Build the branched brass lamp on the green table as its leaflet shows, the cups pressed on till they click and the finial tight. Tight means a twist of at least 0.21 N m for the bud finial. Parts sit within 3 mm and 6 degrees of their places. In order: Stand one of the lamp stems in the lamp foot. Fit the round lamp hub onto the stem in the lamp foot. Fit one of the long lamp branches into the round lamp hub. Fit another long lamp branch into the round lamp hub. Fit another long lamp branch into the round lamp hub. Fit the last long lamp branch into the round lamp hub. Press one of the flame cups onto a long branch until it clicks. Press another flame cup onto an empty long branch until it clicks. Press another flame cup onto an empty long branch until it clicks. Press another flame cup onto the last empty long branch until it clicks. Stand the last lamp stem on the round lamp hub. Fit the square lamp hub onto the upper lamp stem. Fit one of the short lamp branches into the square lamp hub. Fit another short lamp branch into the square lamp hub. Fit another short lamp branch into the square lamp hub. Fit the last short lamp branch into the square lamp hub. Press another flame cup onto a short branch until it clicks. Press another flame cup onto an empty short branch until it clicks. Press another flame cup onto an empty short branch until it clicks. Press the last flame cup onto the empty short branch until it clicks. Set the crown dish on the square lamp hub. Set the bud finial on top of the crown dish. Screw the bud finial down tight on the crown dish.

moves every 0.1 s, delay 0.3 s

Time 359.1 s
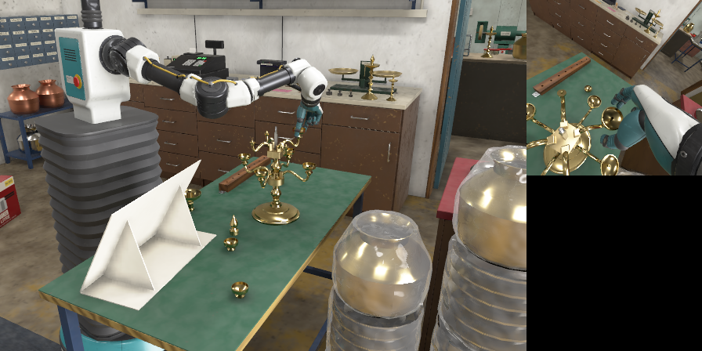C521 R531607628476597506531502595064t515507624i523586625m506586625r490541563l478540558e457566576

R494498496t500498500i500502500m500502500r500499501
R496489496l500499501
R498480497500501499500m500502500
R496475507500503499500
R492475519500505499500
R487482533500507499500
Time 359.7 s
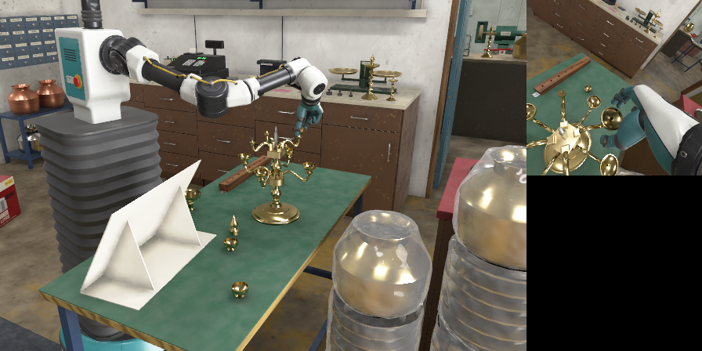C521 R532604628477597506531502595067t515506624i523588625m506588625r490540566l479539559e458566577

R483492543501508499500
R481506547501508499500
R482518544501508499500
R485530540501508500500
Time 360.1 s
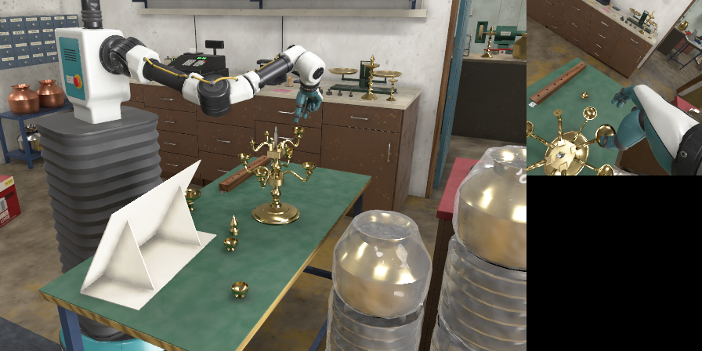C521 R530596637477597507537502593068t515505624i523588625m506588625r490540566l478539560e459566579

R487539534501509500500
R489546530501508499500
R490549526501508499500
R491552523501508500500
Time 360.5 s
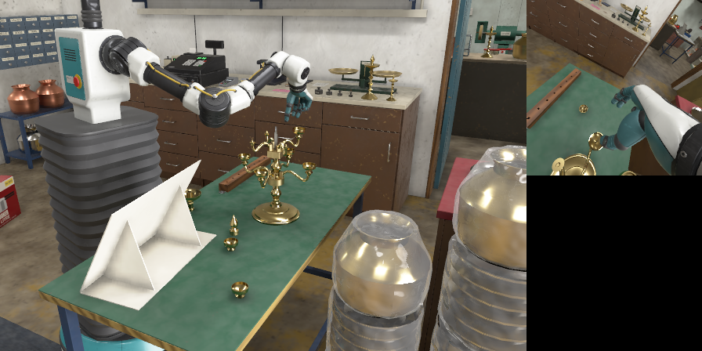C521 R525603657478597510547502588068t515505624i523588625m506588625r490540566l478539560e457578587

R492552521501508499500
R493552520501508499500
R492553520501508499500
R492553520500508499500
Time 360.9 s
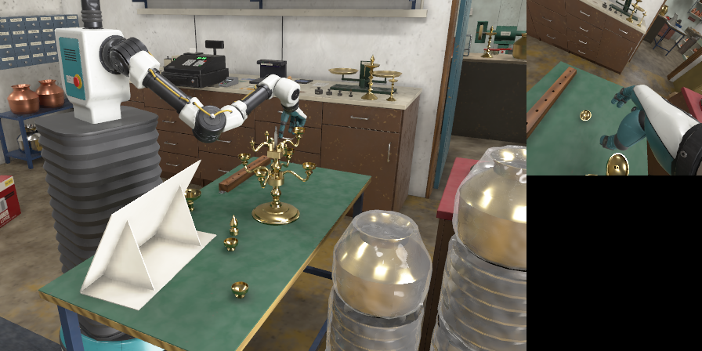C521 R521624670479597513557501582068t515505624i523588625m506588625r490540566l478539560e451594598

R492551519500508499500
R493547517500508499500
R492544514500507499500
R493534510500505499500
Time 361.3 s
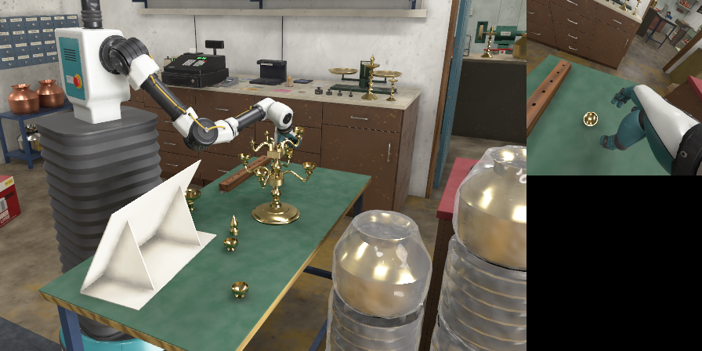C521 R519649681481597517567500574068t515505624i523588625m506588625r490540566l478539560e440607613

R494523505
R497510501
hold
R498499498
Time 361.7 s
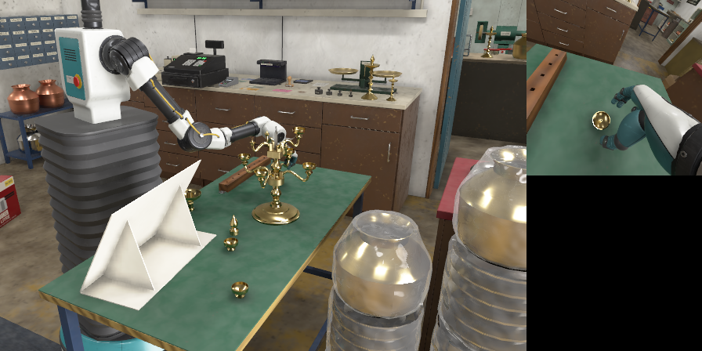C521 R517665687482597519573500569068t515505624i523588625m506588625r490540566l478539560e436610620

R498499498500501500500
hold
hold
R497507501
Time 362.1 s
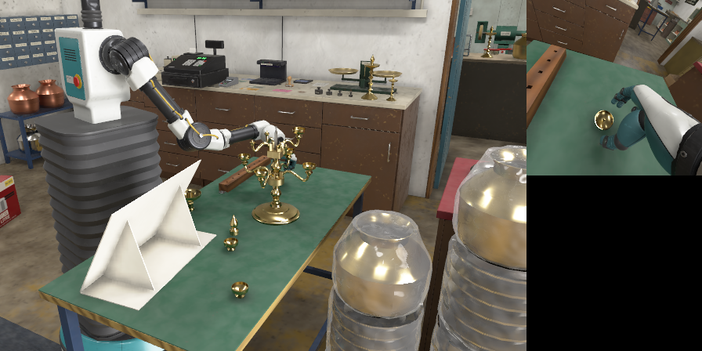C521 R516668688483597519573500568068t515505624i523588625m506588625r490540566l478539560e435610621

R496516504
R495518504
R495514502
R495507500
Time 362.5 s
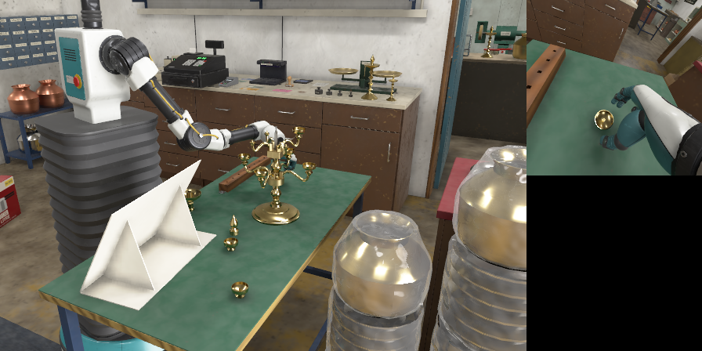C521 R516669688482597519573500568068t515505624i523588625m506588625r490540566l478539560e435610622

hold
hold
hold
Rt500506500i500495500m500495500
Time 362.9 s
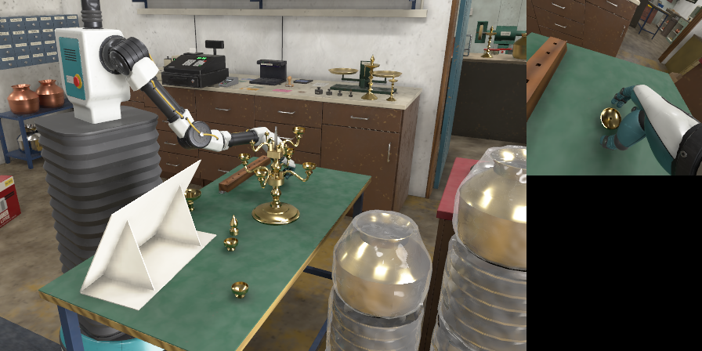C521 R515676690482597519573500568068t515505624i523588625m506588625r490540566l478539560e435610626

R498498499
Rt500506500i500495500m500495500
Rt500505500i500495500m500495500
Rt500504500i500495500m500495500
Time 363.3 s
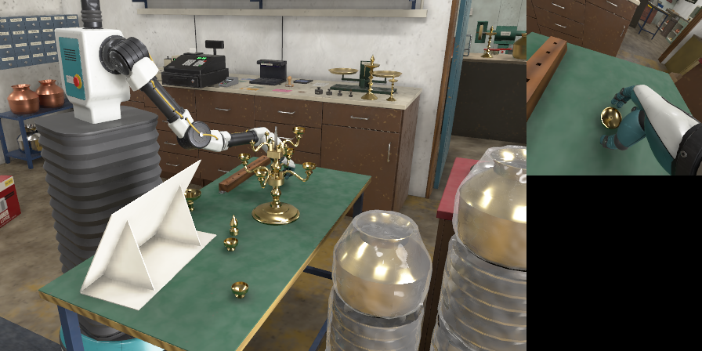C521 R515676690482597519573500568060t515509624i523584625m506585625r490540566l478539560e435610626

R497498498501500500500t500504500i500495500m500495500
Rt500504500i500495500m500495500
Rt500504500i500495500m500495500
Rt500504500i500495500m500495500
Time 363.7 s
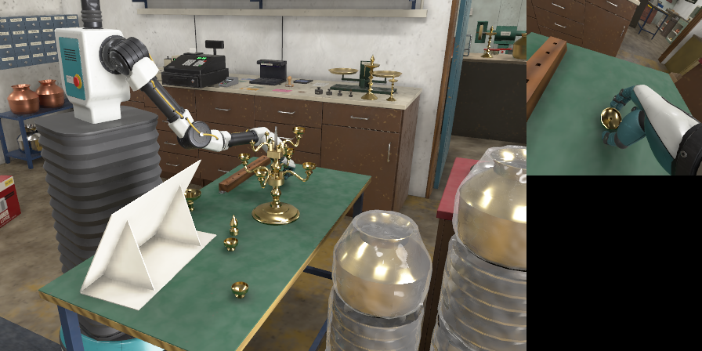C521 R515676690482597519573500568050t515514624i523579625m506579625r490540566l478539560e435610626

Rt500504500i500495500m500495500
Rt500499500i500501500m500495500
Rt500503500i500499500m500498500
Rt501512498i500495499m500496498r500501498l500501498
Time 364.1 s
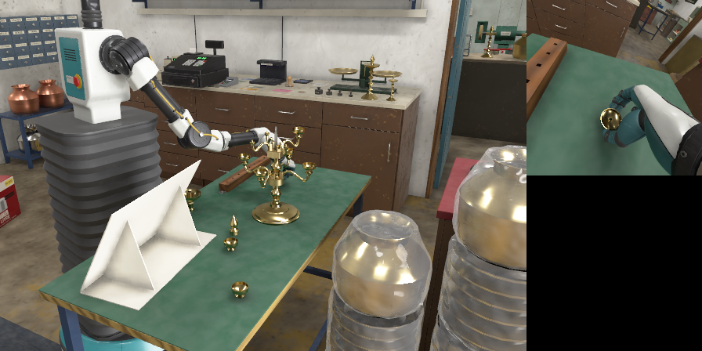C521 R515676690482596520573500568042t515517624i524574625m506574626r490540566l478539560e435610625

Rt501521496i499491498m500493497r500500497l501500497
Rt501521496i499491498m500491497l501501497
Rt501521496i499489498m500489497r500500497l501501497
R497497499r500500497
R498490499l500500498
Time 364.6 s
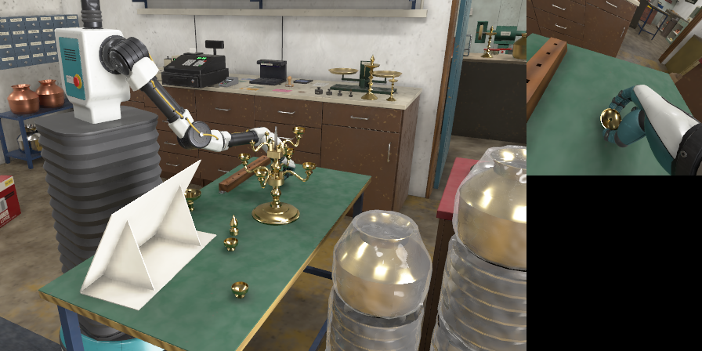C521 R515676690482596520573500568039t515519624i524573625m506573625r490540564l478539558e435610625

R498481498r500500497l500500498
R498471498
R498463499r500501497l500501498
R499451499
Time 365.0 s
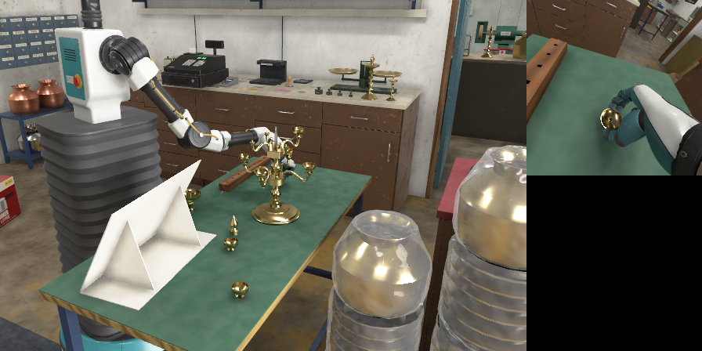C521 R515675690482596520573500568038t515519624i524572625m507572625r490540561l479540555e435610625

R499442499
R499441498r500501498l500501498
R499444498
R498456498
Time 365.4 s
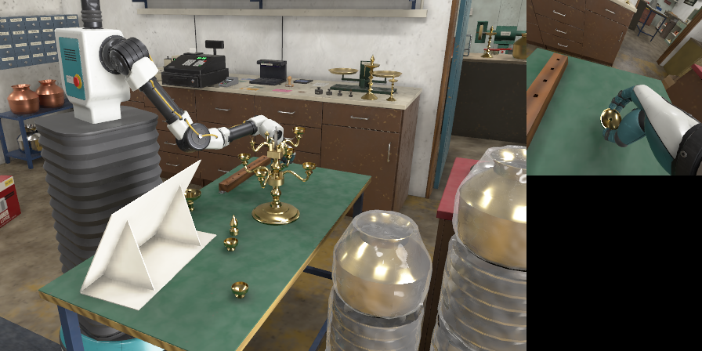C521 R515659690483596520573499568038t515519624i524572625m507572625r490541558l478541553e435611620

R498469499500500500500r500502499
R499485499
hold
hold
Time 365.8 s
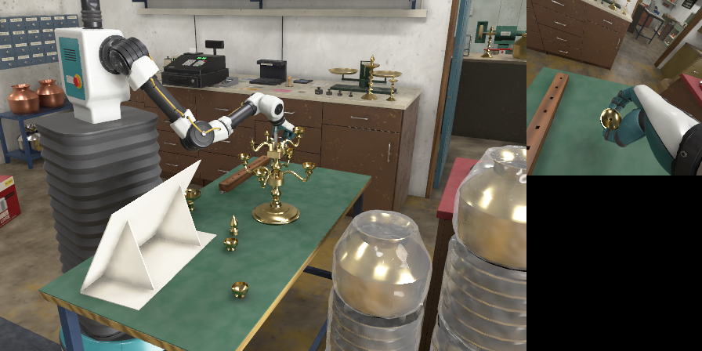C521 R515637690483597520573499568038t515519624i524572625m507572625r490542556l478542551e439608616

R498499498
R498495498e504493516
R498490498e503488517
R499489499e503485517
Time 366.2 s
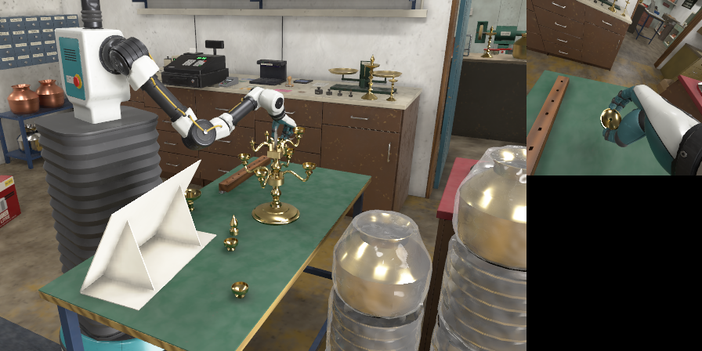C521 R515633690482597519573500568038t515519624i524572625m507572625r490543556l478542551e440607616

R499494499e503488517
hold
hold
hold
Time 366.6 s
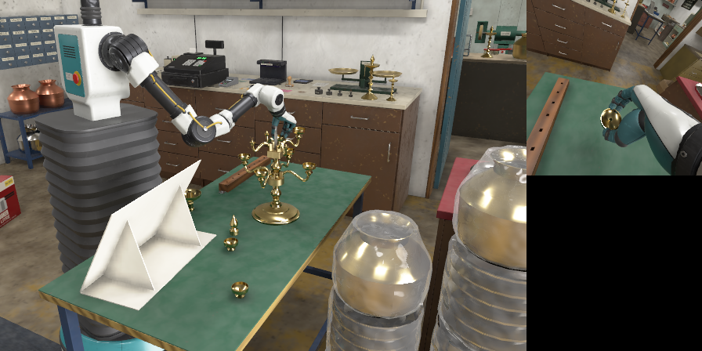C521 R515629690483597519573499568038t515519624i524572625m507572625r490543556l478542551e440603616

R498499498
hold
Rt503521495m499490497 B493498502
B481495505
B468491509
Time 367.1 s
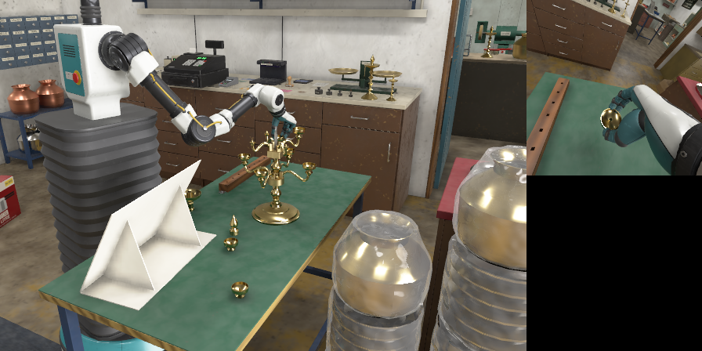C521 R515630690482597519573500568038t515519624i524572625m507572625r490543556l478542551e440603616

B457488511
B450486513
B448485514
Rt500520495 B452486513
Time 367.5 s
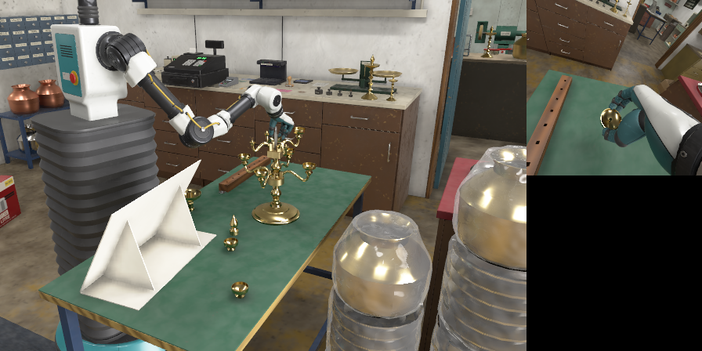C521 R511630687482597519572500569038t516519624i524572625m506572625r490543556l478542551e437604610

R502501502 B460489510
B471493507
R500501504 B485497503
hold
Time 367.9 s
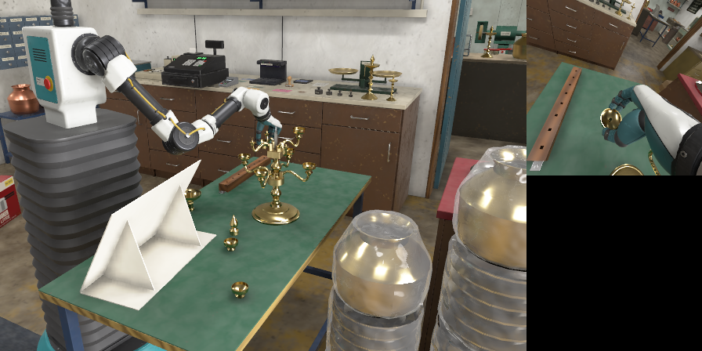C521 R498629669482596519569499572038t516519624i524572625m506572625r490543556l478542551e427603591

hold
R498499500
R497498497
hold
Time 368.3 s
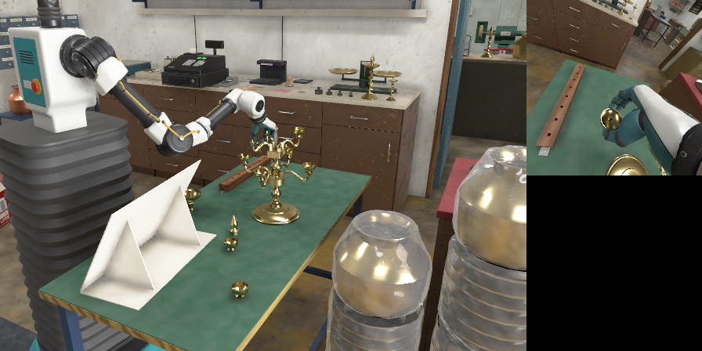C521 R496630666481596518568499573038t516519624i524572625m506572625r490543556l478542551e426603590

hold
hold
hold
hold
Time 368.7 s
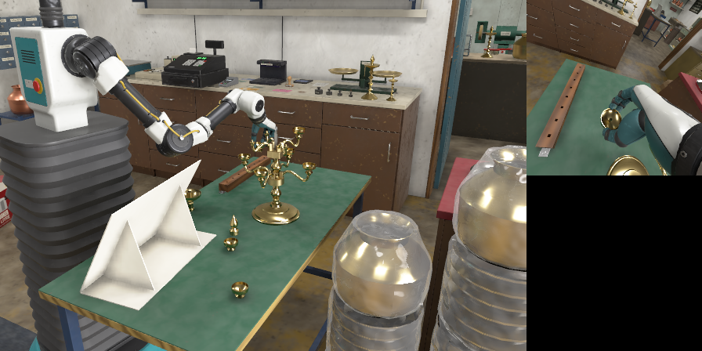C521 R495630667481597518568500573038t516519624i524572625m506572625r490543556l478542551e425603589

hold
R499488500500502500500
R502476500500505500500
R506463499499508499500
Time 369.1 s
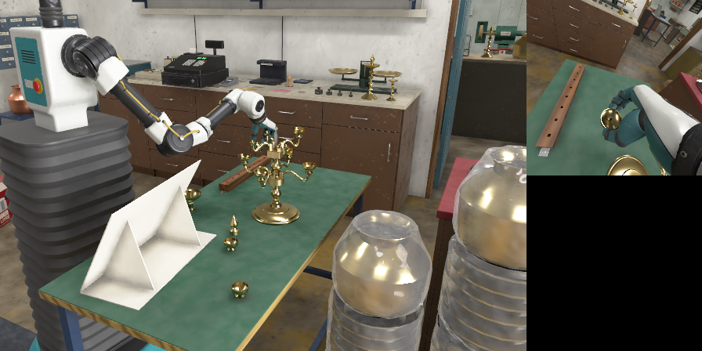C521 R495630667481597518568500573038t516519624i524572625m506572625r490543556l478542551e425603589

R508455497499509499500
R509448494499511500500
R509449489499511500500
R510452480499511500500
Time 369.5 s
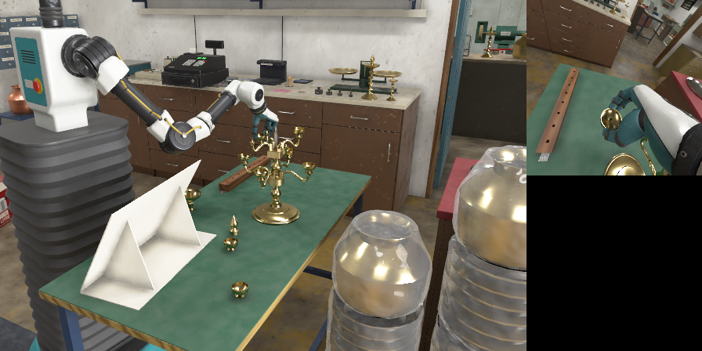C521 R498616667484597519575500566038t516519624i524572625m506572625r490543556l478542551e429600592

R511458470499512500500
R510471458499512500500
R508485451499511500500
R506497449499510500500
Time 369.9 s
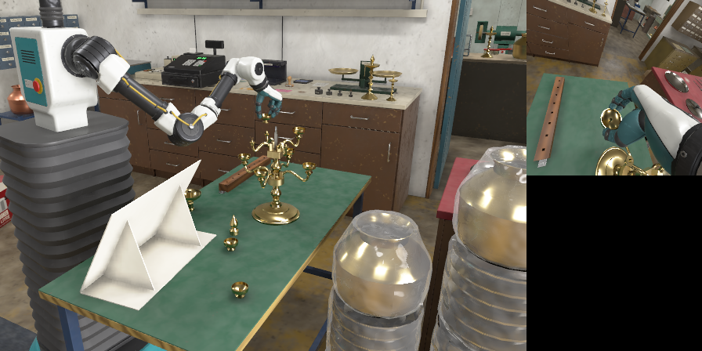C521 R503596659487597520585501552038t516519624i524572625m506572625r490543556l478542551e436593589

R504503456500509499500
R502509470500507499500
R500512483500504500500
R498509493500502500500
